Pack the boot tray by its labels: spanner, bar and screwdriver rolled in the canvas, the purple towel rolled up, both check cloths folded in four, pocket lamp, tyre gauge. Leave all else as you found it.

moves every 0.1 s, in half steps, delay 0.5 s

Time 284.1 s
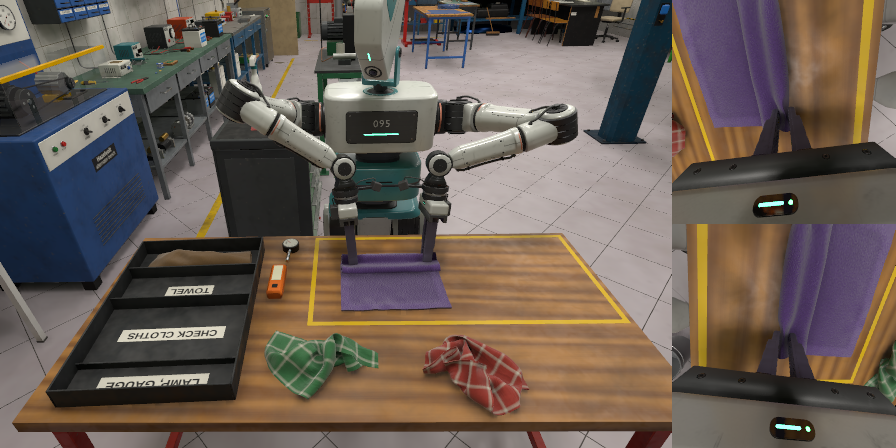C533 R509677478509597478501478403017e440570498 L557678479492597478498522597017e635589496

hold
hold
R499502508502500501494 L501502509503500499494
R498502518504500501494 L501502517504500499494
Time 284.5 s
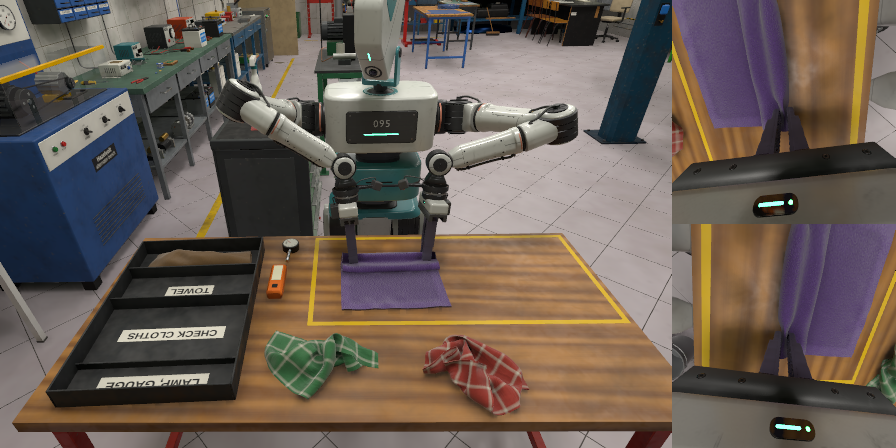C533 R509677479509597479501479402012e440570498 L557677480492597479498521598013e636589496

R499502527504500501494 L500502525506500502494
R498500531504500499500 L500502532506500502500
R498500531504500499500 L500502532506502500500
R498500531506500500495 L500502532506502500495
R498500525506500502495 L502502526506500500495
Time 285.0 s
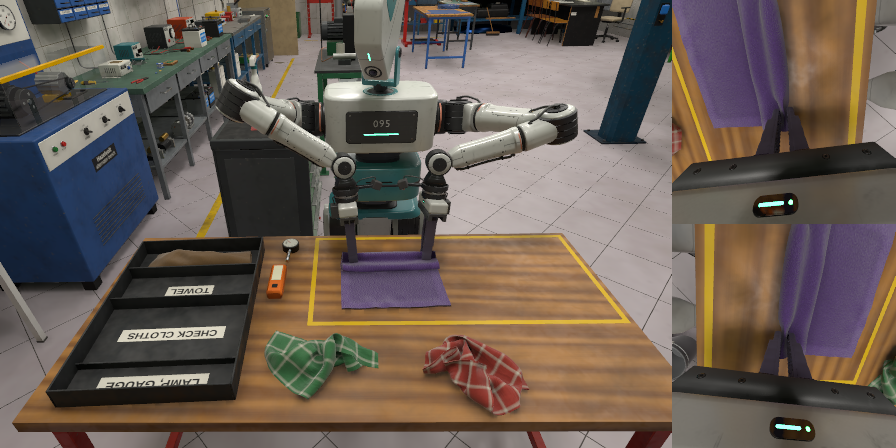C533 R509677480509598480501480402012e440570498 L557677481493598480498520598013e635589496

R498500518508500501495 L502500520509500499495
R497498509510500501500 L503496511513500500500
R497494503515502501500e497496503 L503492505515500499500
R498488499518500502500 L502488501519500500500
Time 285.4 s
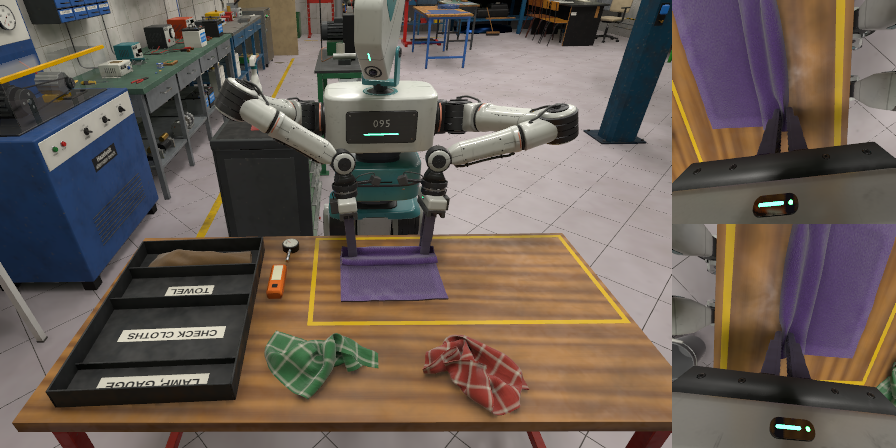C533 R509677487509598483501483402010e439570499 L557677487492598483499517599010e636589497

R499482496521500501500 L501484496521500501500
R499482496523500501500 L502484494523500499500
R499484496523500501500 L500484494523500499500
R499486491523500501500 L501484492523500499500
